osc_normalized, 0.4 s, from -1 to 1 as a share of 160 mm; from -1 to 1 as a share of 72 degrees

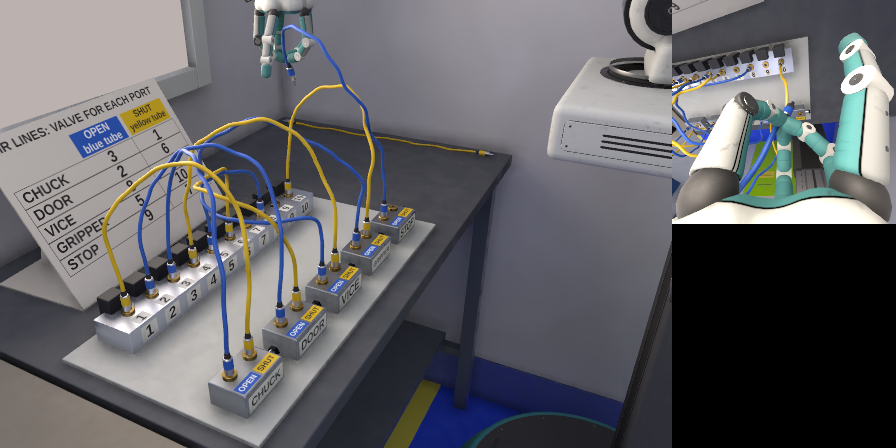R 670 85 1177, -4 4 -100, -89 -45 2, 0, tips 0 -8 133, 89 -29 145, 4 3 131, -6 8 133, -89 -29 145. Base. Camera 51 1040 1442, 42 -77 -47, -88 -47 -1

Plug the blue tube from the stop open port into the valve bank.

[-0.006, 0.268, -0.466, 0.123, -0.032, -0.050, 1.00, 0.000, 0.000, 0.000, 0.000, 0.000, 0.000, 0.000, 0.000, 0.000, 0.000, 0.000, 0.000, 0.000, 0.000, 0.000, 0.000, 0.000, 0.000]
